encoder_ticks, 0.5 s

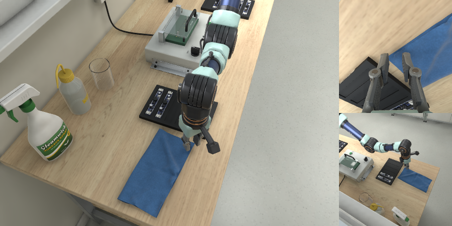R joints 23 40 73 0 -112 -47, 507 -220 35, 1 -1 -100, 40 -92 1, 23. Torso joints 288. Base. Camera 875 -313 703, -59 4 -81, 9 100 -1
2314,2506,2875,2046,768,1516,23,288,0,0,2048

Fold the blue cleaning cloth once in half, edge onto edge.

2315,2508,2869,2044,767,1514,22,288,0,0,2048
